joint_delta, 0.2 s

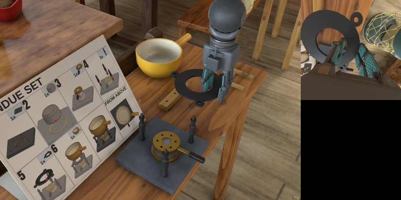R joints 112 19 94 117 113 91 7, 499 118 159, 0 -1 -100, -100 -2 0, 38. Torso joints 479. Camera 216 824 770, 44 -61 -66, -81 -58 0

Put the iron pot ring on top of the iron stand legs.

R503445512457496501511462
